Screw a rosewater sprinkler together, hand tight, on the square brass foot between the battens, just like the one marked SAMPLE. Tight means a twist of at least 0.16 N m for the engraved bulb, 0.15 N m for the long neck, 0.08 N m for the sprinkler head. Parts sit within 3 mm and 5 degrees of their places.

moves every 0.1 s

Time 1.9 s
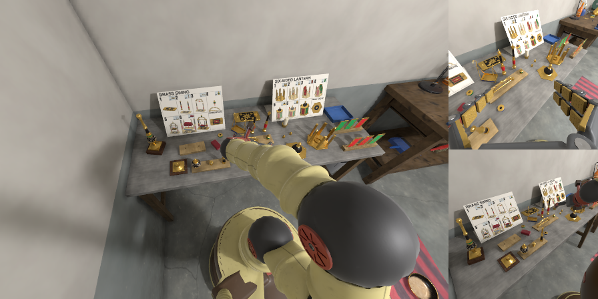C554 R536660380547561563583493445132e534553260

R501499499500500500460
R499500499499500501460
R495501498497501502460
R488504497494501504500
R480508496490502506460
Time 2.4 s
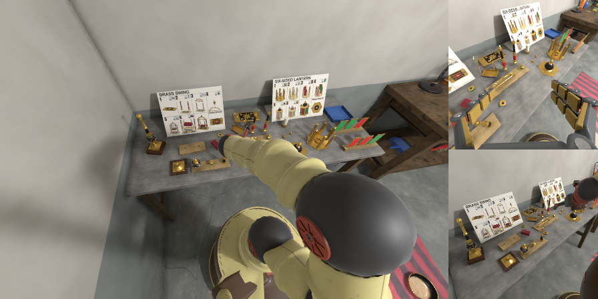C554 R532662379545568558583493445120e533552263

R470511496486502508460
R462514497484502510464
R456516498484502511500
R451517498485502512500
R447518498485502513500e480499535
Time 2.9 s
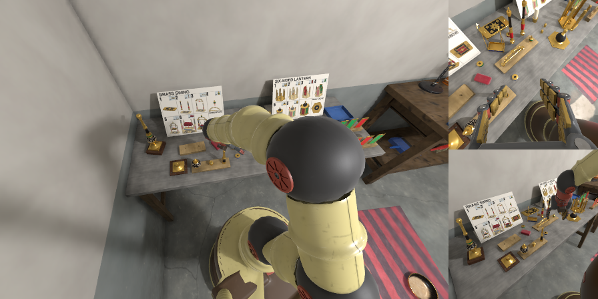C554 R511669377534586537582492443080e526545279

R444519499486502513500
R441521499487501513500
R439523500487501513500
R437526500488502514500
R436528500489502514500
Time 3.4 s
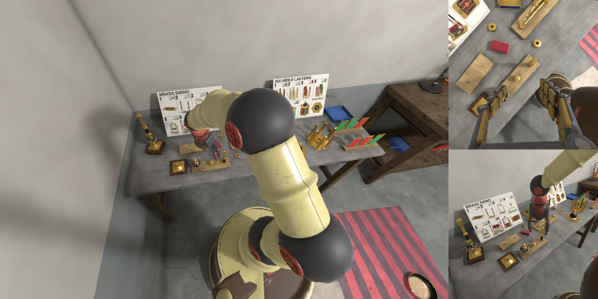C554 R475683377513599511581496441080e513549299

R441527500490501512500
R450525501492501510500
R465520501495500508500
R480512501
R492505500499500503500
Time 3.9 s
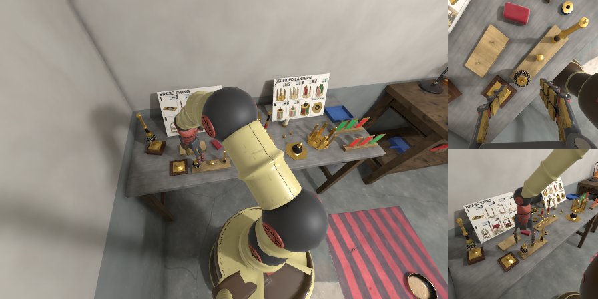C554 R455695377501600500581499441080e502557312

R498500500500500502500
hold
R502499500
hold
hold
hold
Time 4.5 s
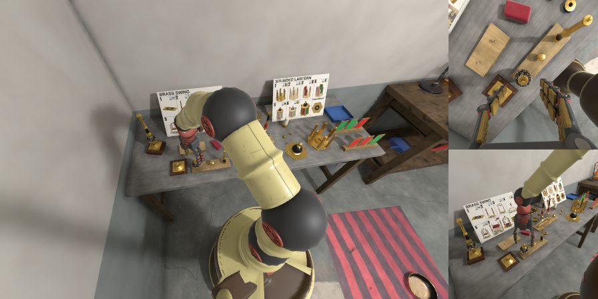C554 R454695377500600500581500441080e501558312

R502497499
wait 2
R502498500
hold
R502500500500500500494
R502504502
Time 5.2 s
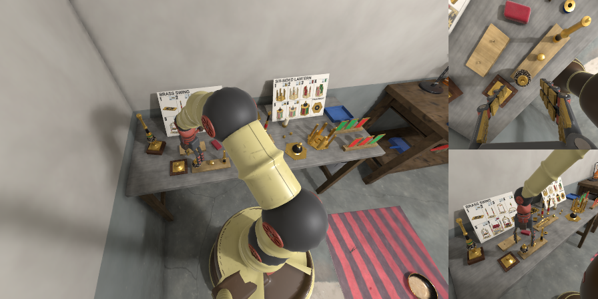C554 R455695377500600500581500441080e501558312

R503511503500501500500
R503523503500501500504
R503531502
R502534500
R501531500
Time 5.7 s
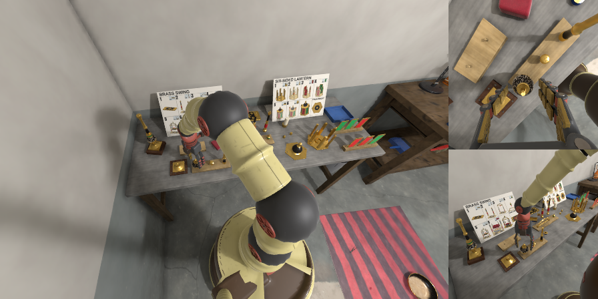C554 R455708379501600500580499440074e498565319

R501523499
R502513499500500501474
R502505499
R502501499
hold
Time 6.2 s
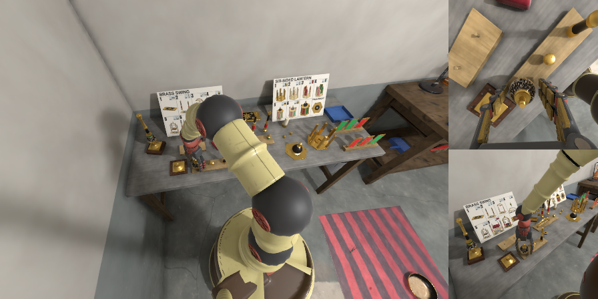C554 R455716379500600500580500440074e496569322

hold
hold
hold
hold
hold
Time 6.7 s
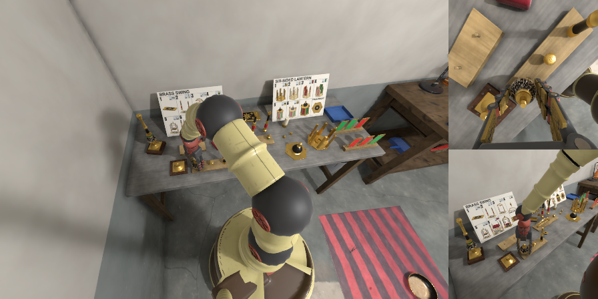C554 R455716379500600500580500440055e496569322

R501497500
R501493500
R501485500500500500490
R500478500500499500500
R492472499500495500500
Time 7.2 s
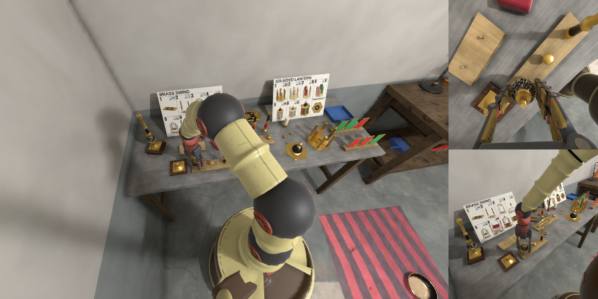C554 R455711379500600500580500441055e497566319

R482469500500489500500
R471473501500477499500
R463480501500465499500
R460489501500458500500
R461495501500455501500
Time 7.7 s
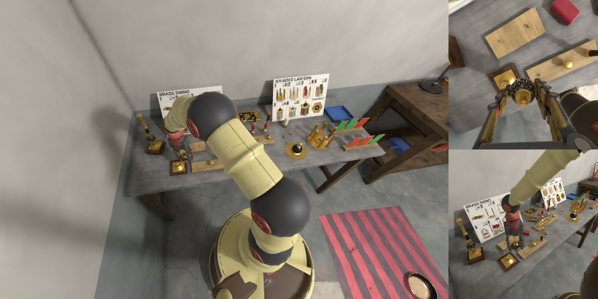C554 R439700379501600500599499487055e491564317

R468503500500456501500
R476508500500459501500
R486509500500468501500
R494506500500478501500
R499502499500489501500
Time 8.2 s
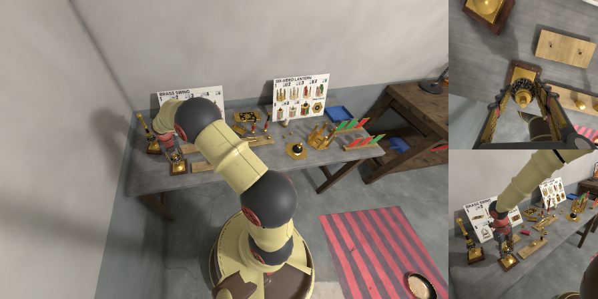C554 R427704379500600500586500551055e484569320

R501499499500497500500
hold
hold
R502499499
R502500499
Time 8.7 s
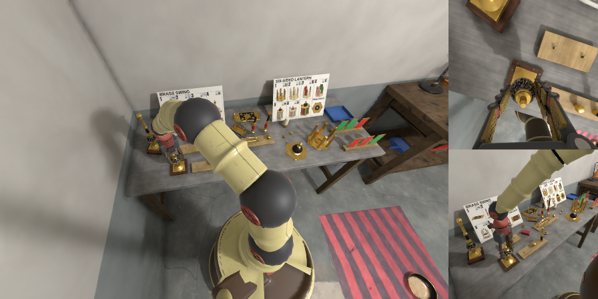C554 R427704379500600500585500553055e484569320

R502501499
R502502500
R501503500
R501503500
R501503499
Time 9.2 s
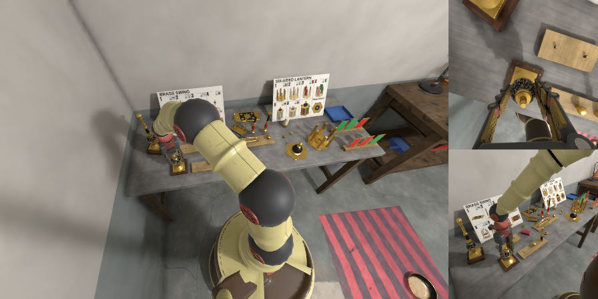C554 R427707379500600500585500553055e483571321

R502498499
R501497499
hold
hold
hold
hold
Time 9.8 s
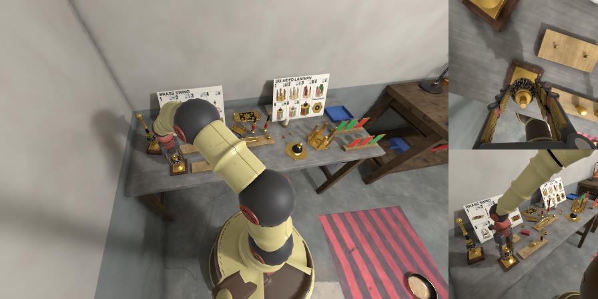C554 R427707379500600500585500553055e483571321

R501498499500523500500
R501498499500545501500
R501498499500553501500
R501498500500554500500
R502498500500555501500
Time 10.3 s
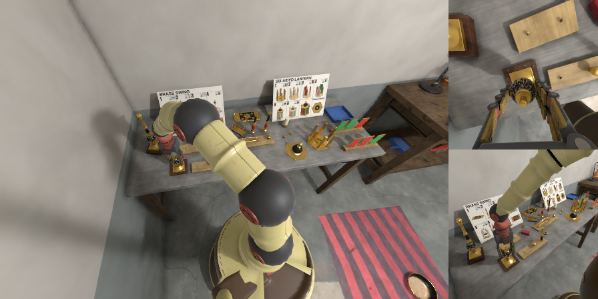C554 R426707379500600500598500482055e483571321

R502498500500554501500
R501498499500554501500
R501498499500554501500
R502498499500554501500
R502498500500554501500
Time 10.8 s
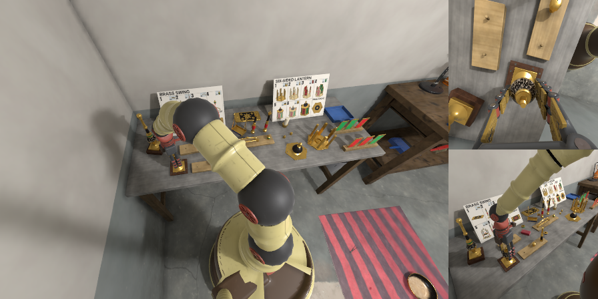C554 R427707379500600500536500407055e483570321

R502498499501554501500
R502498499501554501500
R502498499500554501500
R502499500500554501500
R502499499500554501500
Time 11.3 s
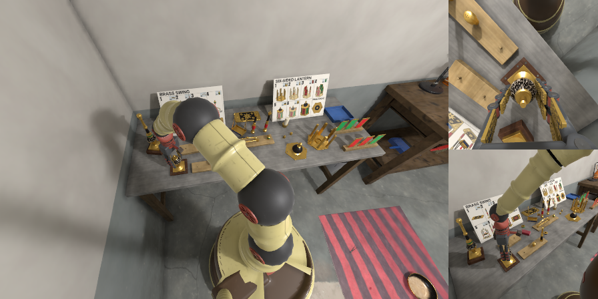C554 R427707379500600500440500420055e483570321

R502498499500554501500
R502498499500554501500
R502498499500555500500
R501498499500555500500
R501498499500554500500
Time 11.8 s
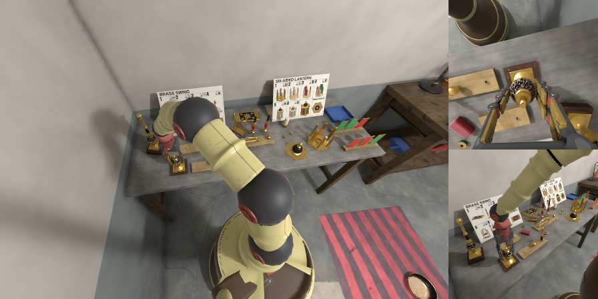C554 R427707379500600500401500511055e483570321

R501498499500554500500
R501498499501554500500
R501498499501554501500
R501498498500554501500
R501498499500554501500
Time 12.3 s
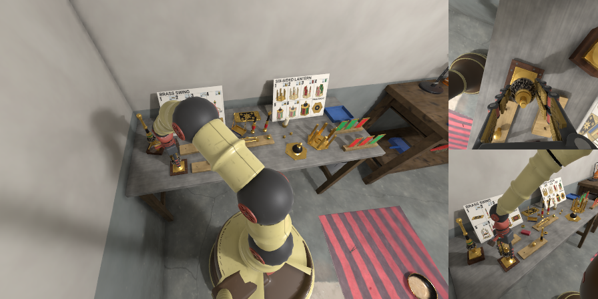C554 R427707379500600500457500590055e482570321

R501498499500554501500
R501498499500554501500
R501499499501552501514
R501499499501540500511
R501499500500526500500
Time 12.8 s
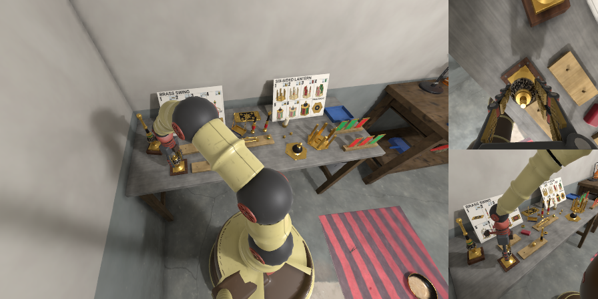C554 R426707379500600500547500588055e482570322

R501499500500512500500
Re501506499
R502497499501500501500
hold
R502498500500500500500
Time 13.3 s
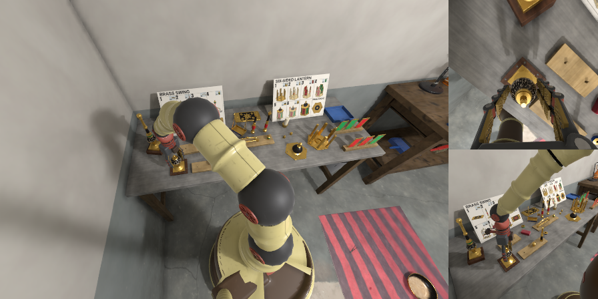C554 R427707379500600500557500582066e483570321

R501499500
hold
hold
hold
hold
hold
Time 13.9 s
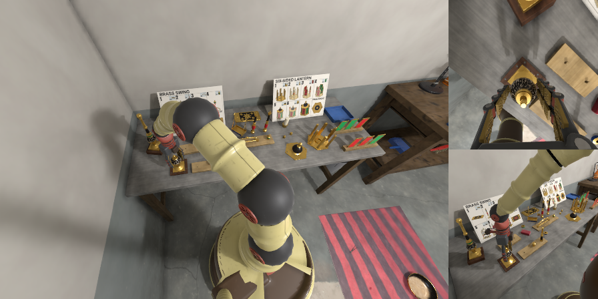C554 R427707379500600500557500582066e483570321

R501498500500477500500
R501498500500454500500
R501498500500445500500
R502499499500444499500
R502498499500445499500
